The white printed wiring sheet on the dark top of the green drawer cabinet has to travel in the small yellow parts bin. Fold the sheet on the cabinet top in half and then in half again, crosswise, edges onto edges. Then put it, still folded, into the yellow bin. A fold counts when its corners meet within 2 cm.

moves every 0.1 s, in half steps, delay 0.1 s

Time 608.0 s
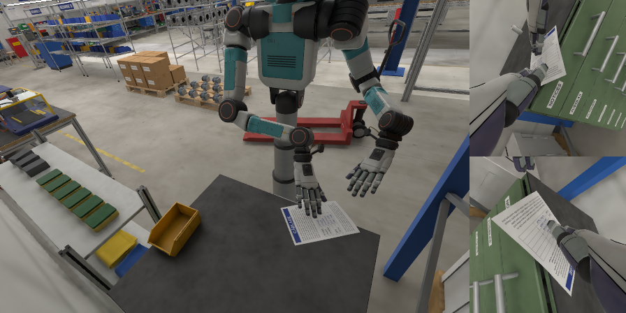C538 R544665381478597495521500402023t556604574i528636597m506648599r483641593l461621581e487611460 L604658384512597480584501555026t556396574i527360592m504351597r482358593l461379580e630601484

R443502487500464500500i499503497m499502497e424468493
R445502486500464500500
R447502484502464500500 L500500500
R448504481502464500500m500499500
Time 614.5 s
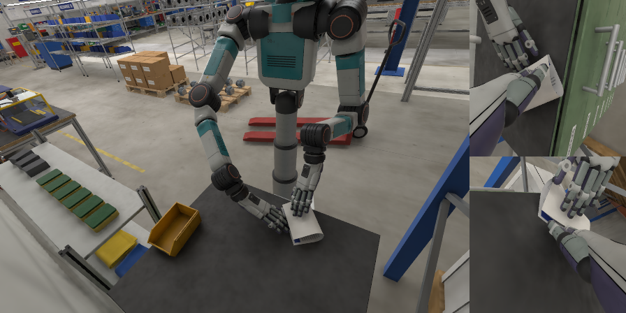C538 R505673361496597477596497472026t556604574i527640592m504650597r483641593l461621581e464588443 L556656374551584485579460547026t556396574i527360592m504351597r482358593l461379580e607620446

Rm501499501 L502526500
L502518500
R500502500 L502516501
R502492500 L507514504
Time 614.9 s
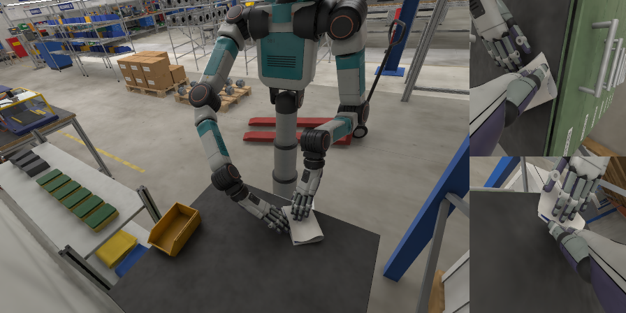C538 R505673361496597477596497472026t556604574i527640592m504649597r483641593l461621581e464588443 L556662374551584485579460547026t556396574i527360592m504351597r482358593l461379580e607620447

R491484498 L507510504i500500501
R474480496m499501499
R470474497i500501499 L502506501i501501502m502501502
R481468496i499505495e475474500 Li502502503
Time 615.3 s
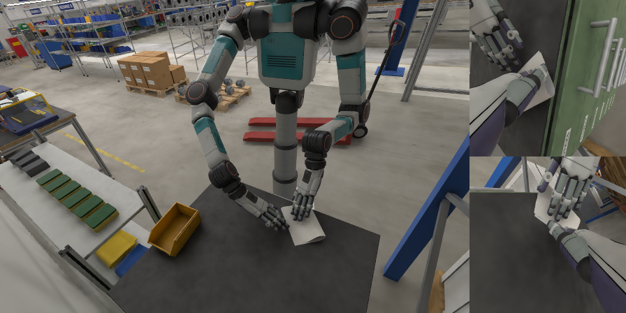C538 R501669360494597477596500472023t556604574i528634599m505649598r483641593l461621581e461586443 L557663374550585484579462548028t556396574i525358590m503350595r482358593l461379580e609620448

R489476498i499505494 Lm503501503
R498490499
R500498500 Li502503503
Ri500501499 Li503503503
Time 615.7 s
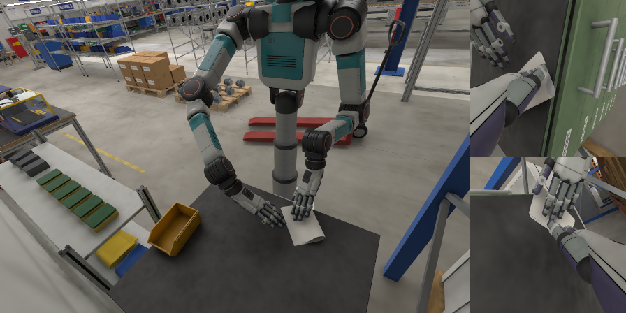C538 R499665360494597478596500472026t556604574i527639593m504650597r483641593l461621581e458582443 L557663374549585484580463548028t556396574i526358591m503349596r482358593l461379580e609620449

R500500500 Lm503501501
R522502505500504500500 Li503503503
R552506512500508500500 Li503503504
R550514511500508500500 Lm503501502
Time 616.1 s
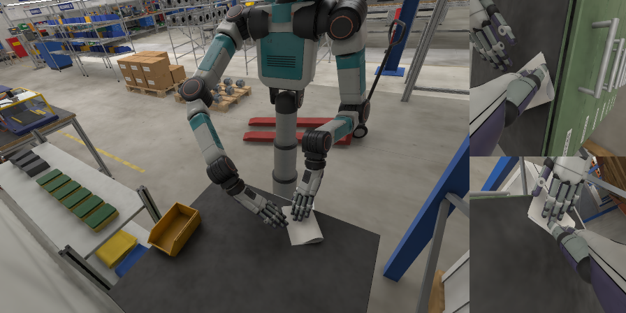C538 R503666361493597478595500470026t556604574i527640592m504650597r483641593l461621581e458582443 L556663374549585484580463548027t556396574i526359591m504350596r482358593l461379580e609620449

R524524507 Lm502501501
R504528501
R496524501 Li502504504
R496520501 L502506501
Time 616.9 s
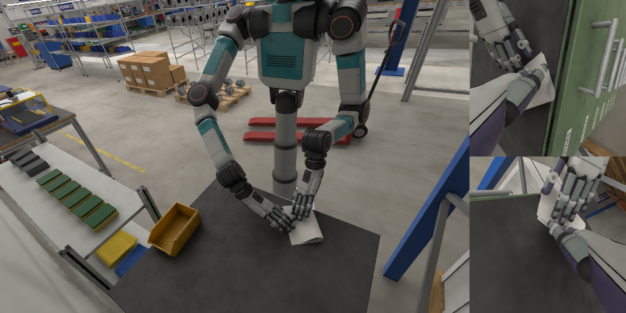C538 R507673362494597478594499467028t556604574i526642589m504652595r483641593l461621581e462587444 L556662374550585485579462548026t556396574i528361593m505350597r482358593l461379580e609620448

Ri501497504m501497503 L505450497500500500500i500500501m499501500
Ri501496505m501497504 L522466499500500510500i498498498m498500500
Rm501497504 L541496499499502521500i498498497m498500501
Ri501496505m501497504 L550516496498502525500
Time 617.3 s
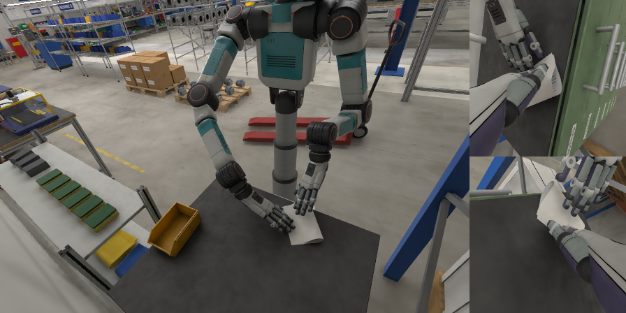C538 R507673362494597477595498467028t556604574i527642590m504651595r483641593l461621581e462587444 L559655373546588484581466547026t556396574i528361594m505351597r482358593l461379580e610619447

Ri500495506m500496504 L550520496496502528500i500498498m500499500
L547522497496502528500i500500499
L547522497496500528500
Rm501497504 L534516496496500519500e533480525
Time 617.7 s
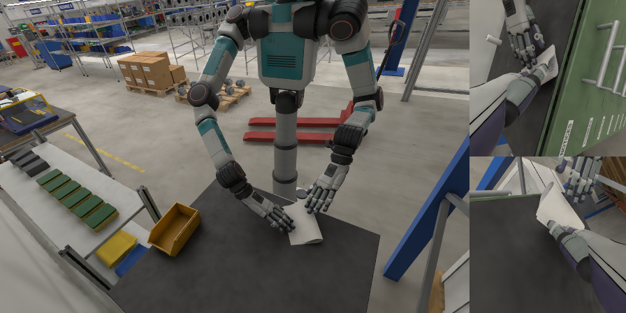C538 R507673362494597477594498467026t556604574i526641591m504650596r483641593l461621581e462587444 L569660373526595481587485546027t556396574i527360592m505350597r482358593l461379580e624613456

Ri501495506 L514506497498500509500m500499499
hold
L498500500
hold
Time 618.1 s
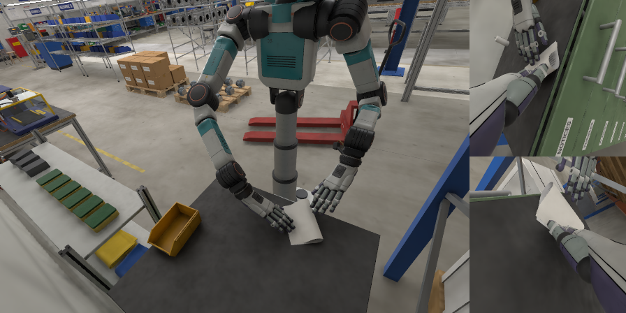C538 R507673362495597477594497467026t556604574i527641591m504650597r483641593l461621581e462587444 L572661372520596480588492547027t556396574i527360592m505349596r482358593l461379580e629611459

Ri501495506
R498508492m501497503 L502502483500506500500
R499508478 L507504461500512500500
R499508478 L510516463502510500500
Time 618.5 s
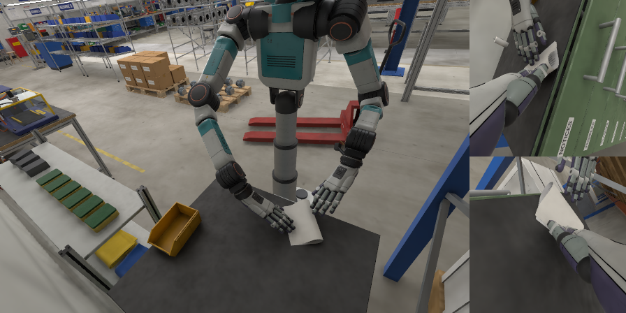C538 R507673360495597477595497467026t556604574i527640592m505649597r483641593l461621581e463588444 L572662370519596480589492544027t556396574i527360592m505349596r482358593l461379580e629610457

L510532483
R496508501i500495506 L508534498
R495508505501500506500 L507530504
L509528504
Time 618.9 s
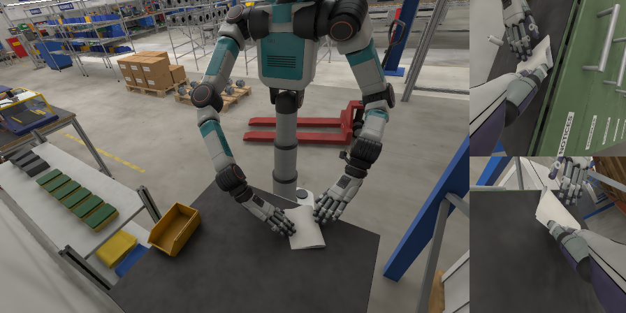C538 R507673358495597477594497467026t556604574i527640592m504649598r483641593l461621581e466588442 L574668367519596480591491541027t556396574i527360592m505349596r482358593l461379580e631610451

R498508500i501496504m501499502 L511528502
R498508500 L509520502i500499500
Ri501495504 Li500500501
L502498500i501502503m500503504
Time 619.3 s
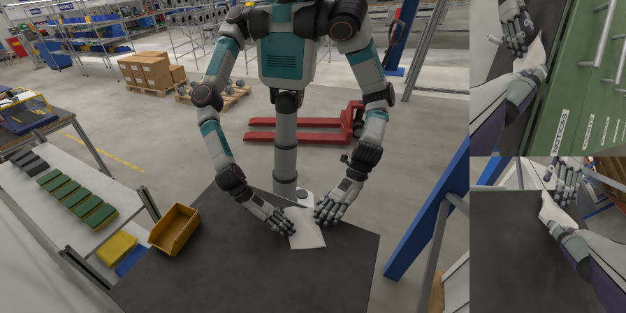C538 R507673358495597477594497467026t556604574i527640592m504649598r483641593l461621581e466588442 L576672367516596479591494541030t556396574i526356588m504347592r482358593l461379580e632609452

Ri501495505m501500500 L495482497i501503504m501504505
Ri501494506 L492466500501500496500i501504506m500504505e492504502
Rm501500500 L492452510i500502503
L490462529i500501501m500501500
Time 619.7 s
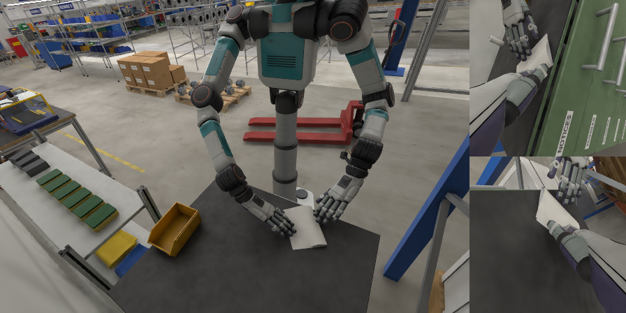C538 R507673358495597477595497467026t556604574i527640592m505650597r483641593l461621581e466588442 L575666367518596479591492541026t556396574i527360593m504351597r482358593l461379580e631610452

Ri501494507m501500500 L489482548i500499499m500499499
Rm501500499 L491506541i500499498m500499499
Rm501500499 L500524518
Ri501495506m500500499 L509532502
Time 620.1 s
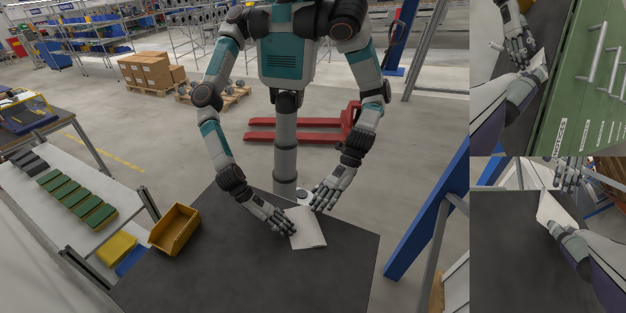C538 R507673358495597477594497467026t556604574i526640592m505650597r483641593l461621581e466588442 L573664375518596479591491541027t556396574i527359592m504350597r482358593l461379580e632609459

R498508500m499500499 L510532500
L511528502
Ri502495506m499499501 L511526504
L509520502
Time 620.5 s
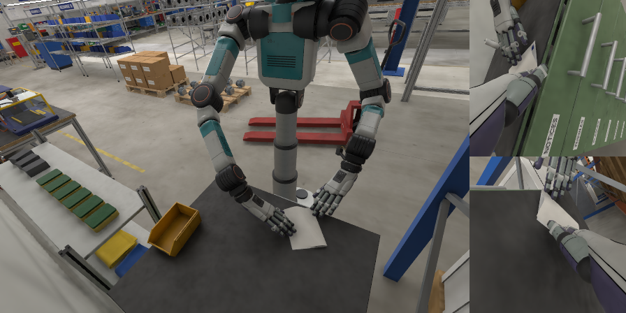C538 R507673358495597477595497467026t556604574i526640592m505650596r483641593l461621581e466588442 L575671375518596479591492541028t556396574i527358590m504349595r482358593l461379580e632608460

Li501501501
L500498500i501502503m501504505
L495482497i501504505m502504506
L494466485i501504505m502504505
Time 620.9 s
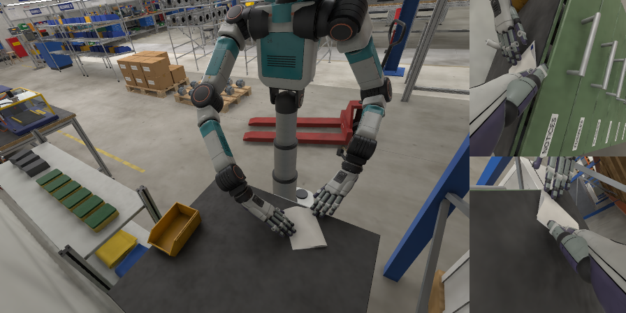C538 R507673358495597477594497467026t556604574i526640592m504650597r483641593l461621581e466588442 L575671375517596479591493541028t556396574i526358589m504349595r482358593l461379580e633608460

L497452468i500502502m501502502e495506472
L497462445m500499499
Ri502494507 L497484425i500499499
L496496413
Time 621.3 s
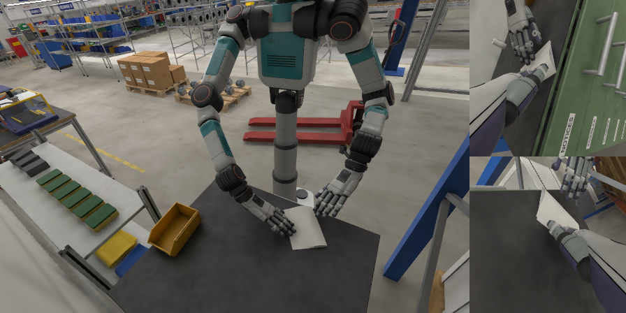C538 R507673358495597477594497467026t556604574i526640592m504650597r483641593l461621581e467588442 L574663366518596479591491541026t556396574i527360593m505351598r482358593l461379580e632609454

Ri503494507 L496498413
Ri503494506 L502508440m499499499
L507524476m499500500
Ri502494506 L510532498
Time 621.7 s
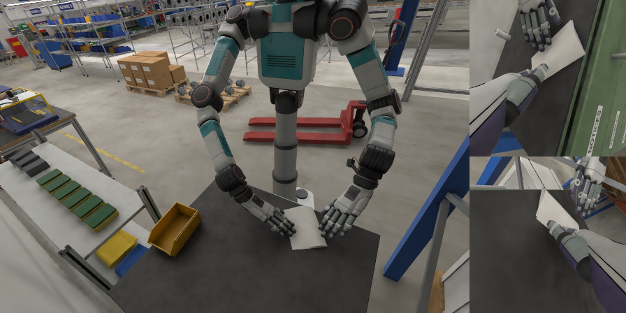C538 R507673358495597477595497467026t556604574i527640592m504650597r483641593l461621581e466588442 L574664351519596480591491541027t556396574i527360592m504350597r482358593l461379580e629610438

L509530502
L509528504
L511528504
L509520504
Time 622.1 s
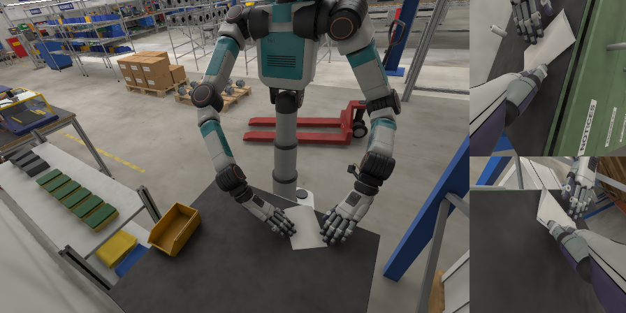C538 R507673358495597477594497467026t556604574i527640592m504650597r483641593l461621581e467588442 L576671351518596479591492541028t556396574i526358590m504349595r482358593l461379580e629611438

Li501503503m501502503
Rm501500500 Li501504505m502504504
Lm502504505
Ri502494507 Li502503504m502505505
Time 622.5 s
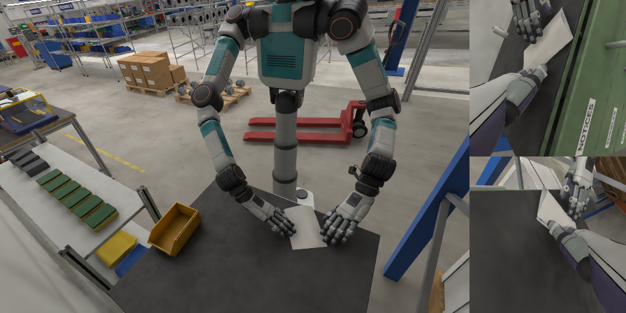C538 R507673358495597477594497467026t556604574i527640592m504650597r483641593l461621581e467588442 L576672351516596478591494541029t556396574i526357588m503347593r482358593l461379580e630610439

Li502504505m502505506
Li502505506m502506507
Re500490490
Li502507508m502507508
Re501482485 Li502507508m502507508
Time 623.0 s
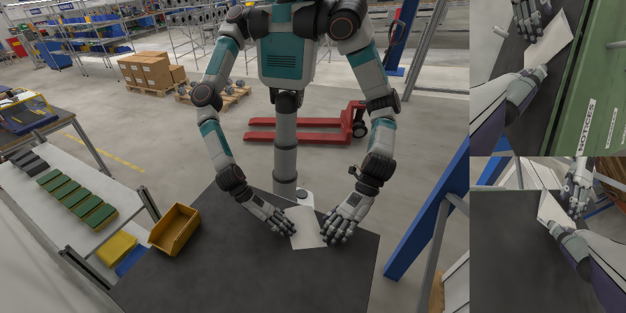C538 R507673358495597477594497467026t556604574i527640592m505650597r483641593l461621581e466587441 L576672351516596478591494541029t556396574i527357589m504348594r482358593l461379580e630611439

R500502500 L503502503i501507509m502507509e492504500
R502490500 L498488500i501507509
R498468500 L501472506503498493500i501506507
R488442503501504504500e453446493 L512454516501496496500m501504504
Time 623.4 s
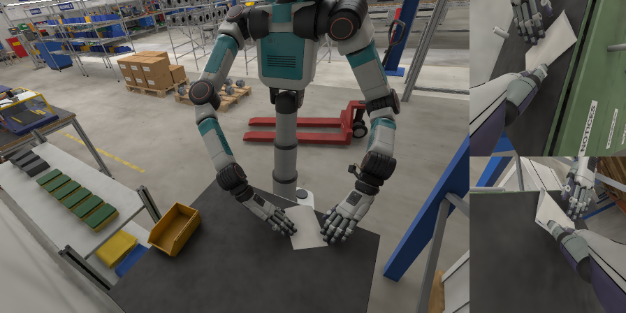C538 R508671358494597478595499467024t556604574i528636597m505650597r483641593l461621581e465584440 L576669351517596479591493541023t556396574i528363596m506353601r482358593l461379580e629611439

R492442510500514502500i499503497e449434492 L524456533500492500500i499498498m499498497
R507470521500522502500i498505494 L537478551500488502500i499496495m499495495
R519492526500526502500 L542496558500486502500i499496495m499495495
R518498523500526500500e498450476 L538502548499488502500
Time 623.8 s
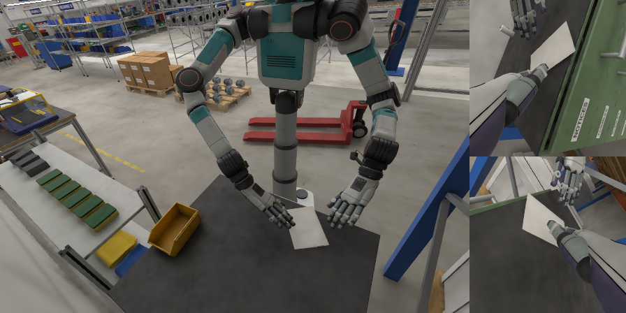C538 R507662361489597479590501456025t556604574i527638594m505650597r483641593l461621581e456571438 L582662360518596480588493547025t556396574i527362594m505352599r482358593l461379580e634608447

R517498521501520498500i500501499e499472488 L532502540499490502500
R520500522503516497500e494508508 L527500537500492502500m499499499
R520500522501520498500e485538530 L528500541500492502500m499500500
R524498523500528500500 L539500552499488504500e503478571
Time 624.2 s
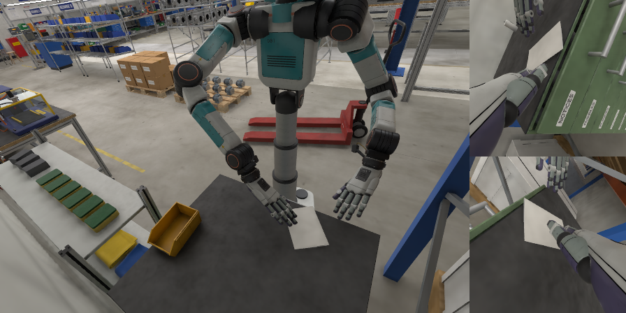C538 R512662366487597482582500443026t556604574i527640592m505650597r483641593l461621581e455565436 L589663369517597481584495554026t556396574i527360592m504350597r482358593l461379580e636605460

R528496524498534500500 L549500569499484504500
R531496526498536500500 L554500573499482504500
R533498525499536502500 L548500565499484504500
R536498522499536502500 L529500536500490502500
